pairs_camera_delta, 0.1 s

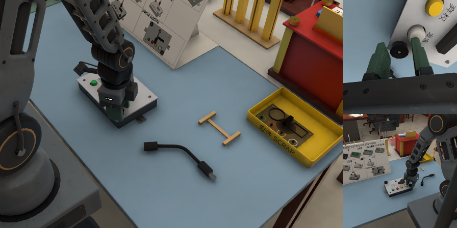R -133 -13 974, -4 65 76, 26 -72 64, 36. Base. Camera 787, 4 -66 -75

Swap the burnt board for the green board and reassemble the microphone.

position x=+0 y=+0 z=+0 rotation rx=+0.7 ry=-17.7 rz=-20.4 | base forward=+0 left=+0 turn_left=+0.0
